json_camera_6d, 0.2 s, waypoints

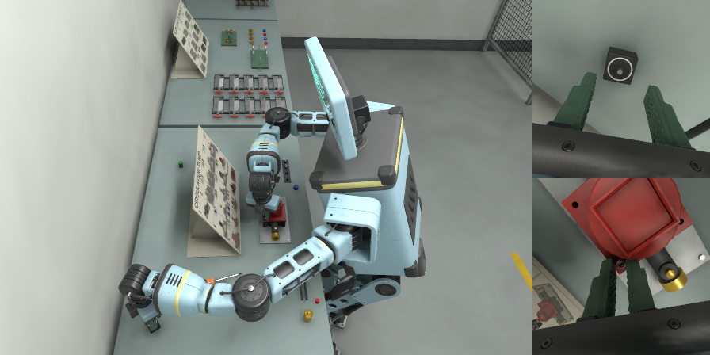R -4 142 1548, 7 61 79, 94 23 -26, 12. L -351 422 1251, -4 71 70, 61 57 -55, 50. Base. Camera 1260, 4 -71 -70
{"right": {"position": [-0.004, 0.142, 1.548], "rotation": [0.338, -0.760, 0.556, 0.938, 0.227, -0.261], "gripper": 0.012}, "left": {"position": [-0.351, 0.422, 1.251], "rotation": [0.790, -0.409, 0.457, 0.612, 0.572, -0.546], "gripper": 0.050}, "base": [0.000, 0.000, 0.000]}

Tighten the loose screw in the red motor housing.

{"right": {"position": [-0.004, 0.145, 1.552], "rotation": [0.345, -0.725, 0.596, 0.938, 0.243, -0.247], "gripper": 0.000}, "left": {"position": [-0.352, 0.422, 1.251], "rotation": [0.790, -0.409, 0.457, 0.612, 0.572, -0.546], "gripper": 0.050}, "base": [0.000, 0.000, 0.000]}
